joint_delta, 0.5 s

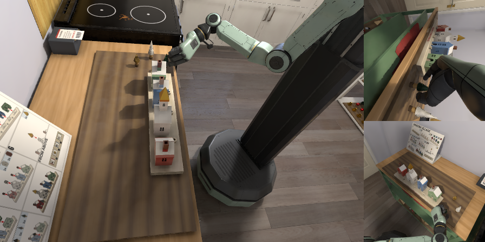R joints 68 8 88 58 -79 -141, 452 -412 64, 62 -49 -62, 62 79 0, 26, tips 19 25 148, 19 88 150, 8 52 89, -13 49 79. Torso joints 755. Base. Camera 915 322 695, -41 -47 -78, -86 49 15

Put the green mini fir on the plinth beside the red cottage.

R494510477501512492499i500500500m500500500r500500499 B500500500
